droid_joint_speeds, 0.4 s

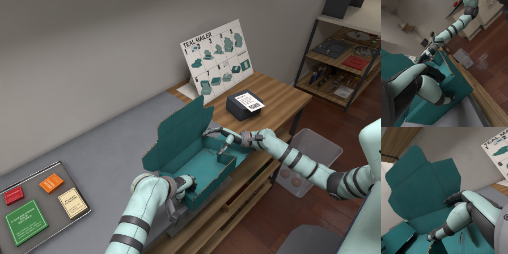R joints 19 22 -3 94 107 -43 14, 549 -144 924, 17 97 -17, 96 -12 26, 74, tips 12 -4 104, 17 82 105, 4 83 105. L joints 61 50 -55 101 111 -60 -18, 472 53 898, 1 -16 -99, -9 98 -16, 30, tips 13 -20 104, 17 -61 105, 3 -63 105. Torso joints 234. Base. Camera 170 332 1575, 52 -51 -68, -70 -72 0

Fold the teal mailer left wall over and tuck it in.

[0.00, -0.01, 0.01, -0.03, 0.02, -0.01, -0.04, 0.07, 0.003, 0.001, 0.001, 0.000, 0.000, 0.000, 0.000, 0.000, 0.000, 0.03, -0.03, -0.02, -0.04, 0.05, -0.07, -0.04, 0.87, 0.000, -0.009, -0.002, 0.000, 0.008, -0.003, 0.000, 0.007, 0.000, 0.000, 0.000, 0.000, 0.000]
